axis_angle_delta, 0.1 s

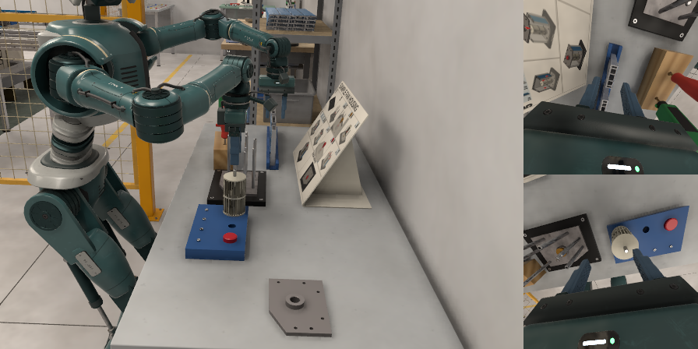R 409 -163 972, 0 0 -100, 0 -100 0, 76. L 511 214 971, 0 0 -100, -100 0 0, 38. Base. Camera 474 -1288 1390, 0 92 -39, 100 1 4

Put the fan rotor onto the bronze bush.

right position: 0.1 -2.6 -0.8; rotation: -0.84 -0.04 -0.54 0.4
left position: 0.0 0.0 0.0
base: 0.0 0.0 0.0
